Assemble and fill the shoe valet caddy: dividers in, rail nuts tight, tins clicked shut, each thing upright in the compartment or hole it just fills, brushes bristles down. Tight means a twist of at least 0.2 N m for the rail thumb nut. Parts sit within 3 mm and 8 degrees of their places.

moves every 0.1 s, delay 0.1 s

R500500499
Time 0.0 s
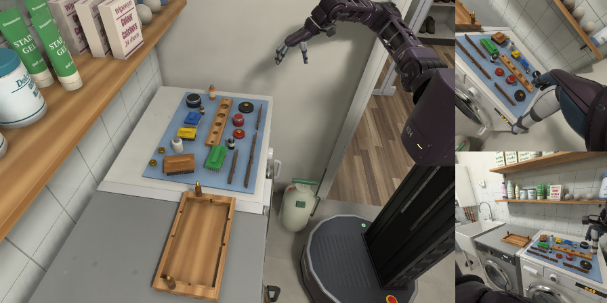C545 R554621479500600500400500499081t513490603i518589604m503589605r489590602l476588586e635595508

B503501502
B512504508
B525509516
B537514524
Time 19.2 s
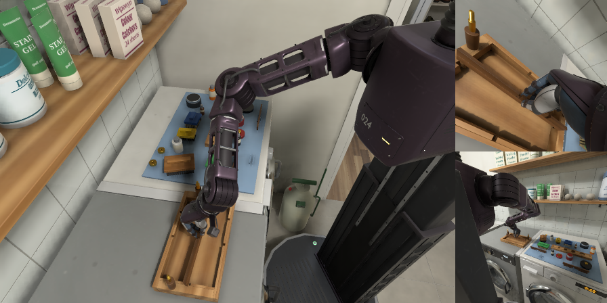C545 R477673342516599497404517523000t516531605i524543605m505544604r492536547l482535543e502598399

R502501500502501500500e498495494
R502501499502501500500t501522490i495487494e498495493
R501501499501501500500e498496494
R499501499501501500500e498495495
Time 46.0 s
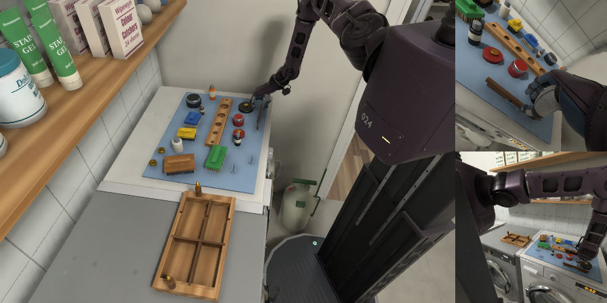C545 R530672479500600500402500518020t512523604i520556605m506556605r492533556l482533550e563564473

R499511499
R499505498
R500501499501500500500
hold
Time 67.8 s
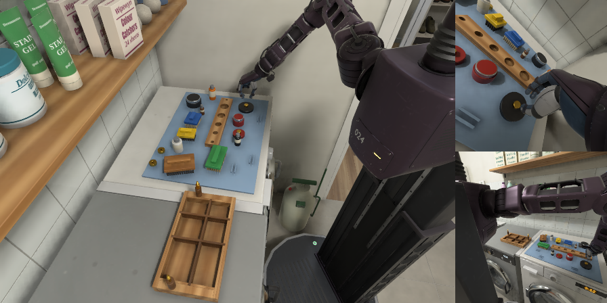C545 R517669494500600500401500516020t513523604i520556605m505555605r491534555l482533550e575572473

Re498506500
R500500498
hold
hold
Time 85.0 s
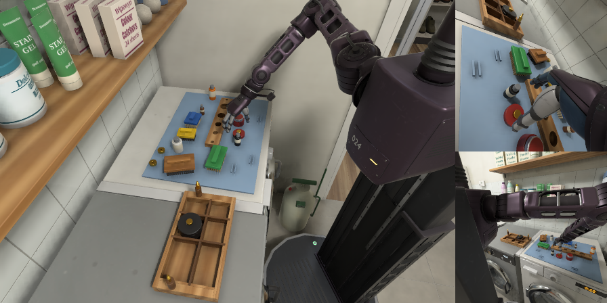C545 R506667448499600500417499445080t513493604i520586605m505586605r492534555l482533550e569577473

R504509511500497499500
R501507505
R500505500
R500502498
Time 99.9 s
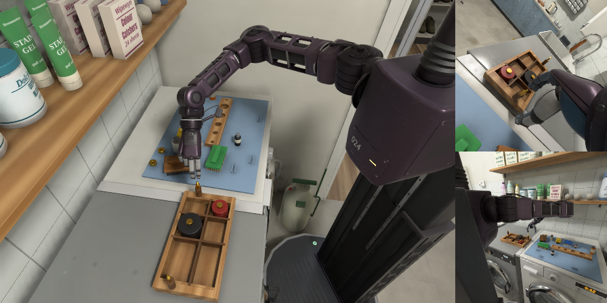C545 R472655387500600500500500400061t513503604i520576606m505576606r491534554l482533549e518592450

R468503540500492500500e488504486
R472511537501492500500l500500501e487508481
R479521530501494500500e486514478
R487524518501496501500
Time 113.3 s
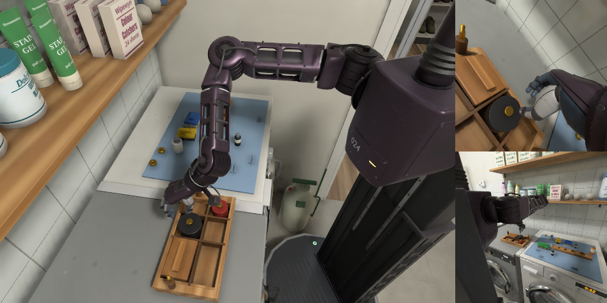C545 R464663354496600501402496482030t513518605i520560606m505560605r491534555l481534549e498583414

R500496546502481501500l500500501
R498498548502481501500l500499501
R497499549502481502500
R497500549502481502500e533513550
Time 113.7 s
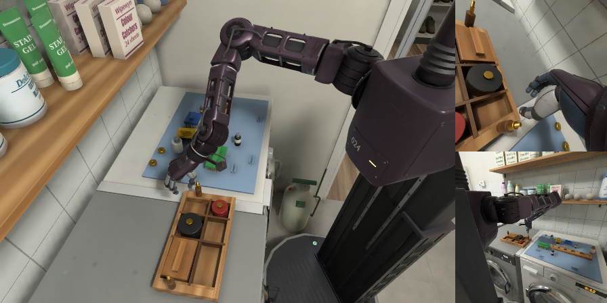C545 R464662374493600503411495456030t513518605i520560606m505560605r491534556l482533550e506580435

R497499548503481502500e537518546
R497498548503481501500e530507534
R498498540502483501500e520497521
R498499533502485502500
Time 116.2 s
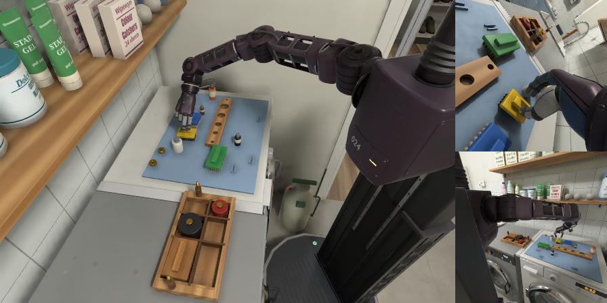C545 R459667448481598501491500400030t513518605i520560606m505560605r491534556l482533550e525596455

R501511499501501501500
R501506498
R502503499
hold
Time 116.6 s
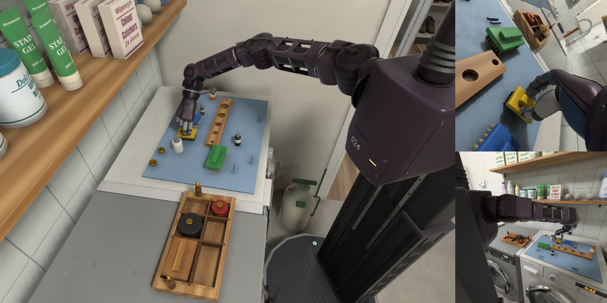C545 R459672448481598502490500400032t513517605i520561606m505562605r491534556l482533550e525600454

hold
hold
Rt500505500i500494500m500496500
hold
Rt500505500i500494500m500496500
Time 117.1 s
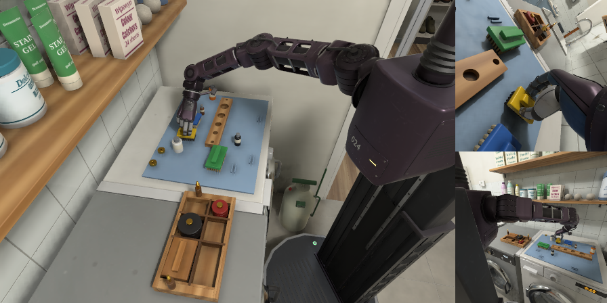C545 R459673448480598502490500400030t513518605i520560606m505561605r491534556l482533550e525600454

Rt500504500i500494500m500496500
Rt500504500i500494500m500496500
Rt500504500i500494500m500496500
Rt500499500i500498499m500495500
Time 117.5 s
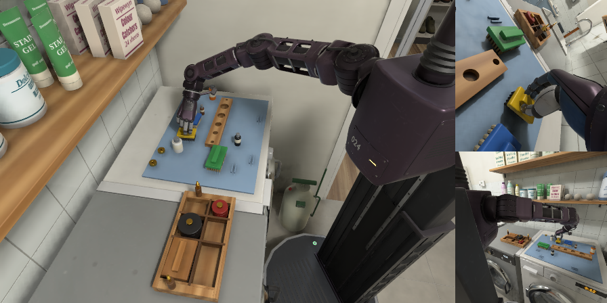C545 R459673448480598502490500400018t513524605i520552606m505556605r491534556l482533550e525600454

hold
Rm500495500
Rt500503499i499498500m501500500
Rt501512497i499495499m500497498r500500499l501500499
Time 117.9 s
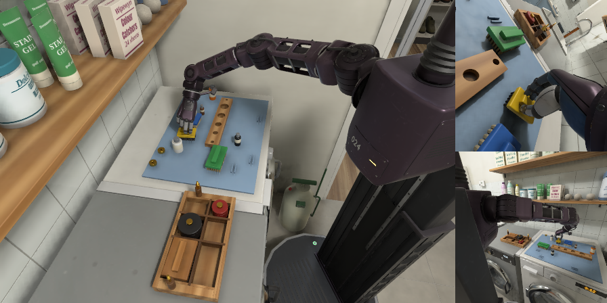C545 R459673448480598502490500400017t513522605i521551605m505551605r491534556l482533550e525600454

Rt501519494i498492497m500494496r500500497l501500498
Rt502523493i498489496m499491496
Rt502521493l501500498
Rr500500498l501500498
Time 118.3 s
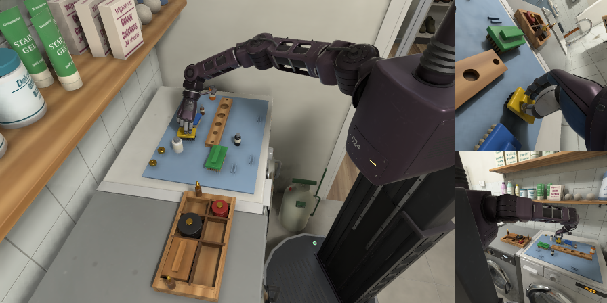C545 R459673448480598502490500400013t513525604i520550605m505551605r491533553l482533548e525600454

Rr500500498
Rr500500498l500500498
R501490500
R501475500r500500498l500500498
R502460496
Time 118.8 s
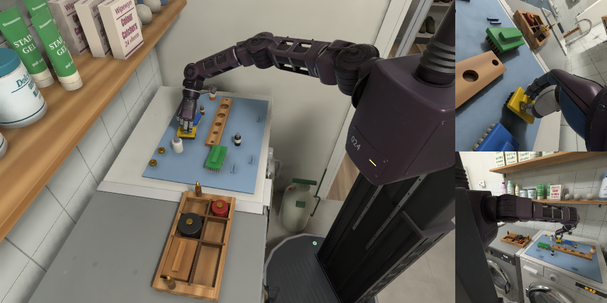C545 R459672448481598502490500400013t512525604i520550605m505551605r492533551l482533546e525599455

R504451488r500501498l500501498
R506452475499501500500
R508460461
R509472452499501499500r500501499l500501499
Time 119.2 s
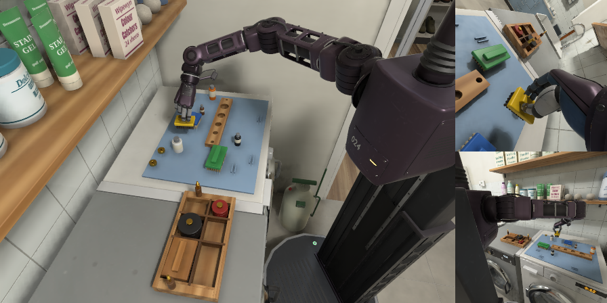C545 R461652441480598502489500401013t512525604i520550605m505551605r492534549l482534544e531590461

R510484448500502499500
R511491445
R512493443499502500500
R513493441498502500500r500501499
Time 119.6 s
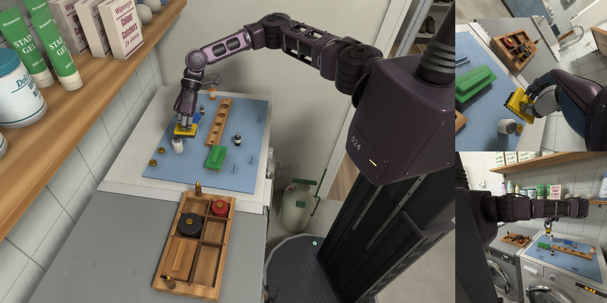C545 R465646420481598503487501401013t512525604i520550605m505551605r492535548l482535543e534588463

R513492443499502500500
R512491443499502500500e484497490
R510490445499502500500
R511491445499502500500
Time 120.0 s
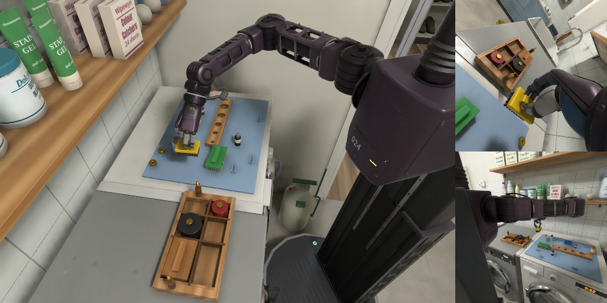C545 R469642396481598502484499401013t512525604i520550605m505551605r492536547l482535543e530587460

R513494444
R513503446499502500500
R512518449
R509533461499502500500
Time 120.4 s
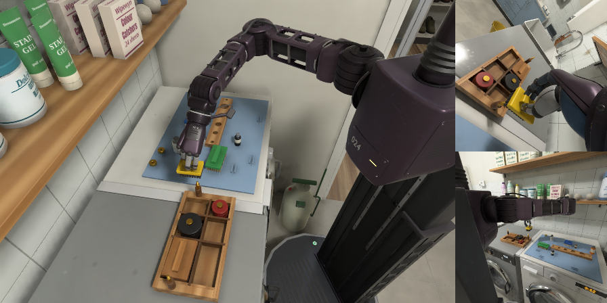C545 R473641377481598502482499402013t512525604i520550605m505551605r492536547l482535543e520588452

R506543475
R503543489
R502534497500500500500e497513493
R502522500
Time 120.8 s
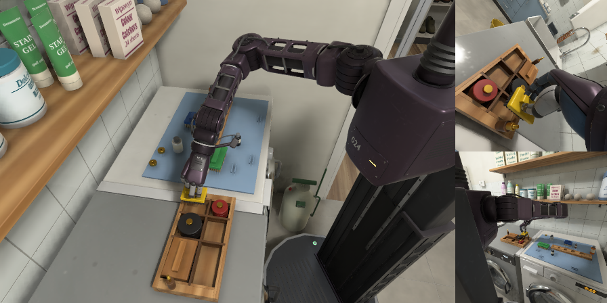C545 R475659365481598502480498402013t512525604i520550605m505551605r492536547l482535543e513595444

R502512500
R501506500
hold
hold
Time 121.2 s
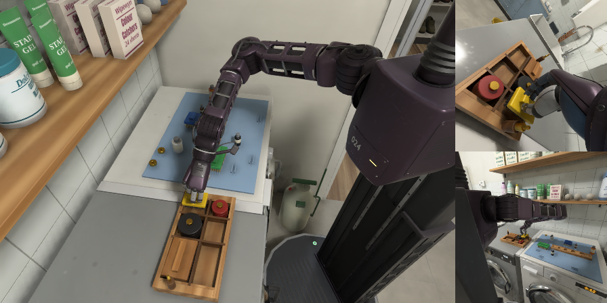C545 R475663365481598502480498402013t512525604i520550605m505551605r492536547l482535543e513598443

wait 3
R501505500500499501500
R500511500
R500516500500499501500
R499517500
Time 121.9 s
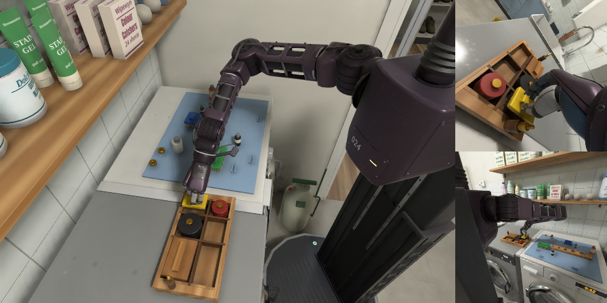C545 R475666365480598502481498402013t512525604i520550605m505551605r492536547l482535543e513599442

R500515500
R500511500
hold
R501501500t503519493i498488495
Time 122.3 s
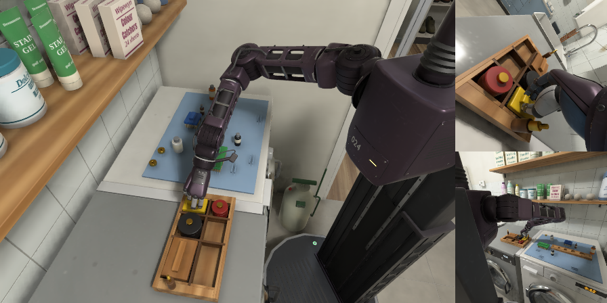C545 R475672365480598501482498402013t512525604i520550605m505551605r492536547l482535543e513602441

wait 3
Rt501510497i499494498m500496498
R501499499t500501500i500500501m500500501
Rt500498500i500502500m500502500
R501496500t500496500i500504500m500504500
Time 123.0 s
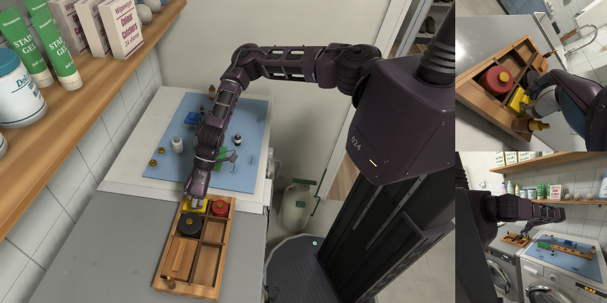C545 R475672366480598502482498402016t512523605i520551606m505552606r492536547l482535543e513602441

R501483500500501500500t500492499i500511499m500510499r500500501l500500501
R502469501500503500500t500493500m500509500r500497503l500499504
R504462508499509500500t500497500m500506500r500499505
R505464516498514499500r500499503l500499502
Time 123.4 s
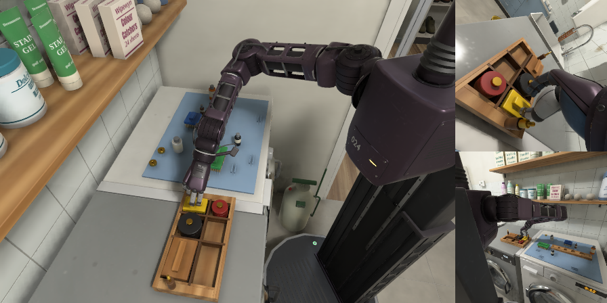C545 R475666366480598502480498402030t512517604i520560605m505560605r492535548l482534544e514599443

R505474520498518498500r500500502l501498503
R505485521498519498500r500500502l501499503
R505494520498519498500
R505498519498520498500r500500502
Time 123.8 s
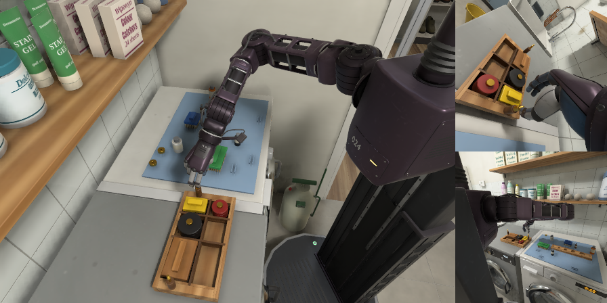C545 R477655374482598503458496410033t512517604i520562605m505562605r492534552l482532548e520595451

R505501520498520498500r500500502l500500501
R506503521498520498500
R506504521498519499500
R506505521499519498500
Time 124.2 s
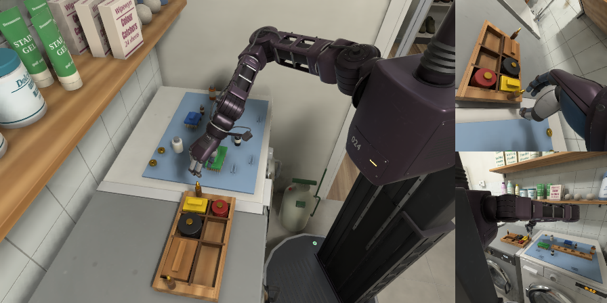C545 R479655383486599504434494425033t512517604i520562605m505562605r492534555l482532550e526596457

R506504520498520498500
R506504519498520498500
R505504520498519499500
R504504520498519498500
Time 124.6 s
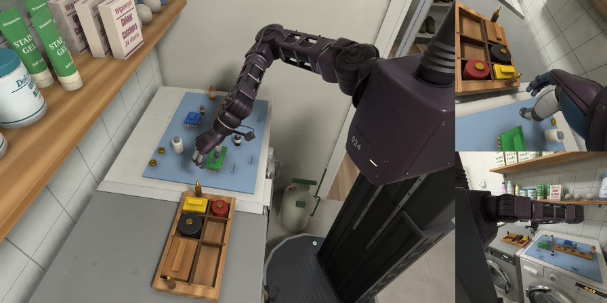C545 R482657392491599505414494450033t512517604i520562605m505562605r492534555l482532550e532595460

R504504521498520498500
R505504520498520498500
R505504520499520498500
R505504521499519498500
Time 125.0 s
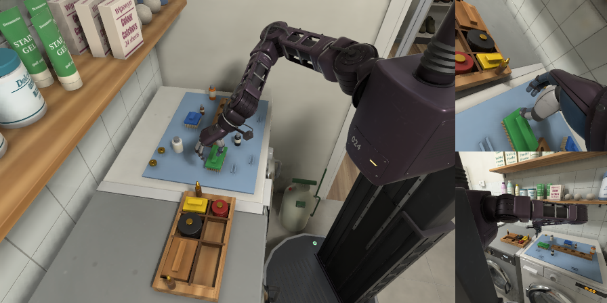C545 R484659401495600503403496476033t512517604i520562605m505562605r492534555l482532550e535594463

R505504522498519499500
R505504521498519499500
R505505520498519498500
R504506518499518498500
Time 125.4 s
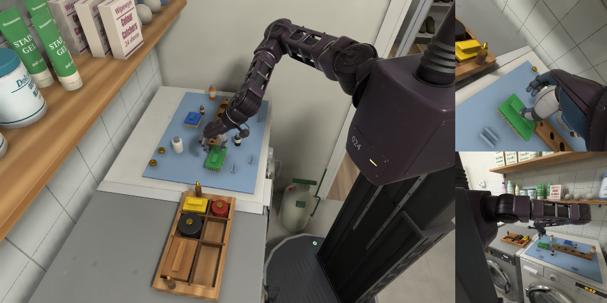C545 R486660409497600502400497501033t512517604i520562605m505562605r492534555l482532550e539593465

R504507514499514499500
R503508510499510499500
R502507505500505499500
R501507501
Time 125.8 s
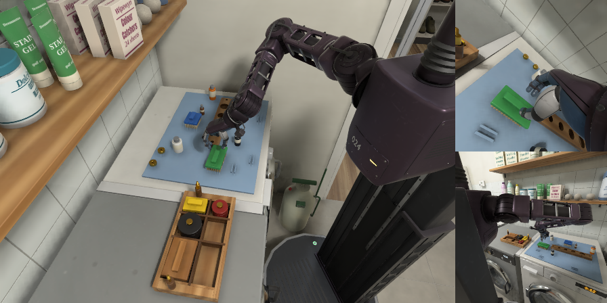C545 R487664416500600500403500522033t512517604i520562605m505562605r492534555l482532550e540593465

hold
hold
hold
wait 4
R500509500
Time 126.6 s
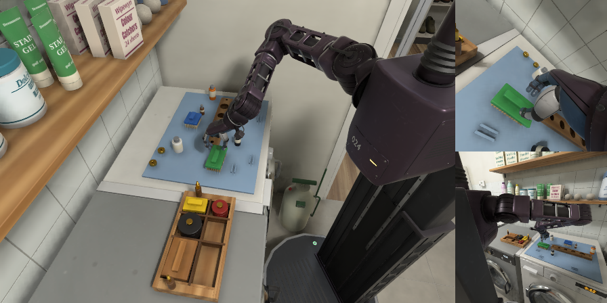C545 R488665416500600500403500523033t512517604i520562605m505562605r492534555l482532550e540594465

R499517500e495504497
R499518500
R500513499
R501509499
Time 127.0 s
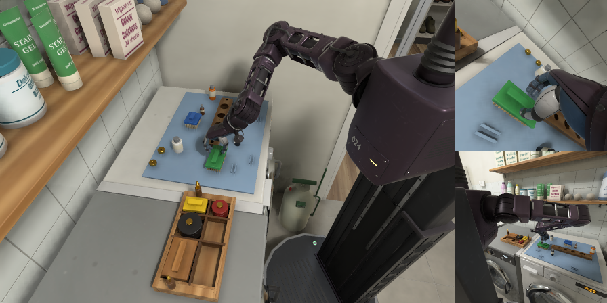C545 R487670416500600500403500523033t512517604i520562605m505562605r492534555l482532550e538595464

R501504499
R500501499
hold
hold
hold
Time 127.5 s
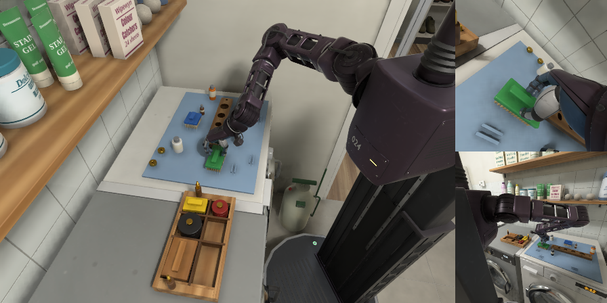C545 R487673416500600500403500523033t512517604i520562605m505562605r492534555l482532550e537596464

R501500499t500505500i500496500m500495500
hold
Ri500496500m500495500
Rt500504500i500496500m500495500
Ri500496500m500495500
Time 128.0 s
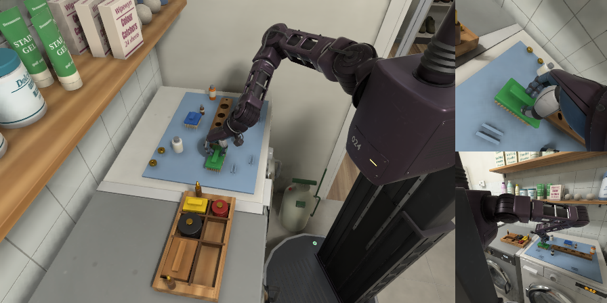C545 R487673416500600500403500523023t512522604i520558605m505557605r492534555l482532550e537596464

Rt500504500i500496500m500495500
Rt500504500i500496500m500495500
Rt500502500i500496500m501500500
Rt500499500i499496500m500501499
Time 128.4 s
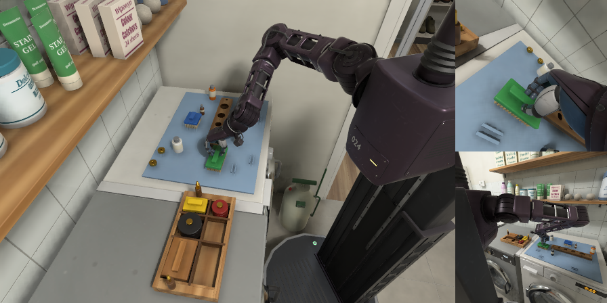C545 R487673416500600500403500523016t512524605i521553605m505553606r492534555l482532550e537596464

Rt501505499i499499500m500496499
Rt501514496i499496498m499492497r500500499l500501499
Rt502521493i499492497m499489496r500500497l501500498
Rt502522492i499491497l501500498
Rm500489495l501500498
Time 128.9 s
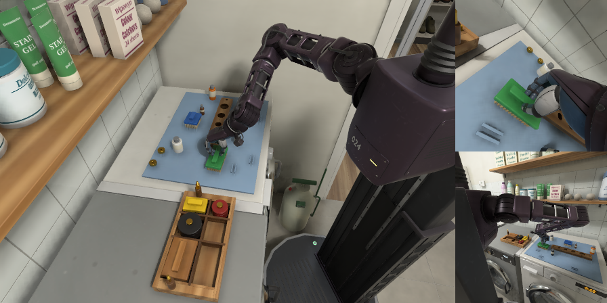C545 R487673416500600500403500523014t513525604i520552605m505552605r492534554l482533549e537596464

Rr500500498l500500498
Ri498491497r500500498l500500498
Rr500500498l500500498
R500490497
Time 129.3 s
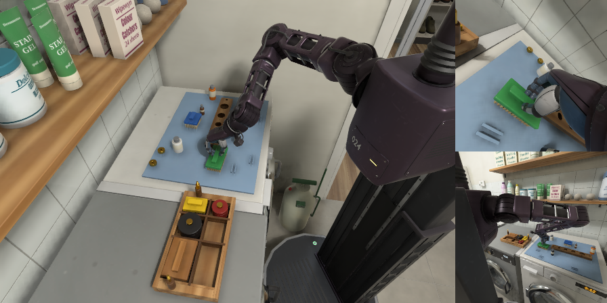C545 R487673416500600500403500523013t513526604i520552605m506551605r492534551l483533546e537597464

R500474495r500500498l500501498
R500462487500498501500
R500459474500494501500
R499465459500491500500m498489495r499501499l500501499
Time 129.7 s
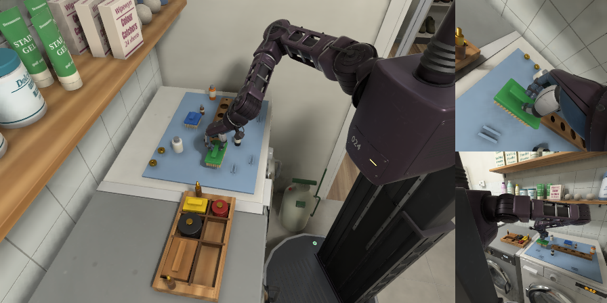C545 R487662413499600500402499521013t513526604i520552605m506551605r492534549l482534544e538594464

R497479447500489499500
R497490441500488499500e462514471
R499496439500489500500e455502464
R500497441500490500500r500501499l500501499e451484456
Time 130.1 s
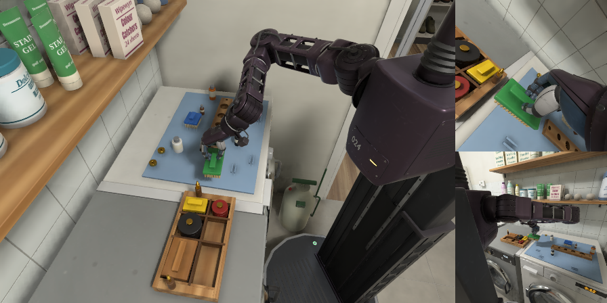C545 R486654394500600500400500507013t513526604i519552605m505551605r491535548l482535543e527598457

R499496441500492500500e450472448
R498496442500495500500e455470442
R498496442e462474435
R499497441500501500500
